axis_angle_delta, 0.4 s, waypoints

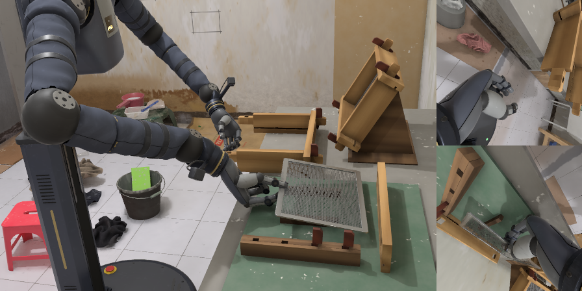R 530 -349 884, 100 -1 0, 0 -2 -100, 0, tips 15 40 124, 22 54 125, 7 53 125, -10 41 57, -22 41 52. L 394 163 780, -12 -98 -17, -70 -4 71, 24, tips 15 -28 124, 21 -67 125, 4 -67 125, -13 -67 122, -28 -69 109. Camera 472 -1287 1413, -7 91 -41, 100 4 -8

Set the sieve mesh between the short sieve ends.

right position: -0.4 0.4 1.0; rotation: -0.23 -0.97 0.00 5.6; thumb: 0.3 2.6 -1.2; index: -0.2 -1.4 -0.6; middle: -0.1 -1.2 -0.7; ring: -0.1 0.1 -0.1; little: 0.0 0.0 0.0
left position: 0.0 0.0 0.0; rotation: 0.38 -0.31 -0.87 0.5; thumb: 0.0 0.0 0.0; index: 0.0 0.0 0.0; middle: 0.0 0.0 0.0; ring: 0.0 -0.1 0.0; little: 0.0 0.0 0.0
